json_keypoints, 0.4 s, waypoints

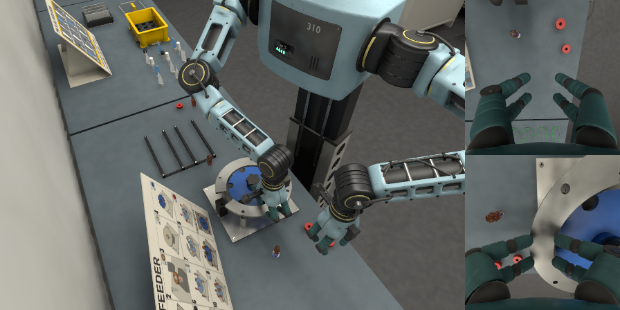R 326 116 935, -1 0 -100, -31 -95 1, 25, tips 19 -19 108, 19 22 109, -19 21 109, -19 -20 108. L 339 308 1031, 0 0 -100, -94 34 0, 36, tips 18 26 131, 19 -26 131, -19 -26 131, -19 26 131. Base. Camera 742 397 1753, -45 -47 -76, -70 71 -2
{"right": {"points": [327.0, 116.9, 1055.1, 332.6, 137.8, 935.0, 318.8, 94.9, 935.3], "thumb": [18.5, -19.1, 108.5], "index": [18.6, 22.1, 108.7], "middle": [-18.6, 21.1, 109.1], "ring": [-18.6, -19.5, 108.4]}, "left": {"points": [340.1, 307.9, 1151.3, 313.2, 317.3, 1031.4, 365.8, 298.3, 1031.2], "thumb": [18.3, 26.4, 131.1], "index": [18.6, -25.8, 130.8], "middle": [-18.6, -25.8, 130.8], "ring": [-18.6, 25.8, 130.7]}, "base": [0.0, 0.0, 0.000]}

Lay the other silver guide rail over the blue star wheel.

{"right": {"points": [325.9, 117.1, 1052.5, 329.2, 130.9, 932.4, 319.9, 101.9, 932.6], "thumb": [18.5, -13.6, 105.5], "index": [18.6, 13.3, 102.9], "middle": [-18.6, 12.1, 103.9], "ring": [-18.6, -11.9, 104.4]}, "left": {"points": [340.0, 307.8, 1151.4, 313.2, 317.1, 1031.5, 365.6, 298.2, 1031.3], "index": [18.6, -25.5, 130.7], "middle": [-18.6, -26.2, 130.9], "ring": [-18.6, 25.6, 130.4]}, "base": [0.1, 0.0, 0.000]}
